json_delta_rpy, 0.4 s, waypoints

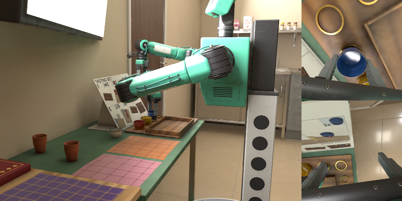R 563 -320 233, 0 0 -100, 0 -100 0, 110. L 442 -147 61, -1 -1 -100, -70 71 0, 58. Base. Camera -3 1444 423, 27 -95 -17, -96 -28 1

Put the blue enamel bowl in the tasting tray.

{"right": {"position": {"x": 0.1, "y": 0.3, "z": 0.0}, "rotation": {"roll": -0.1, "pitch": 0.0, "yaw": 0.0}}, "left": {"position": {"x": 1.0, "y": 2.2, "z": -10.1}, "grip": 0.44}}
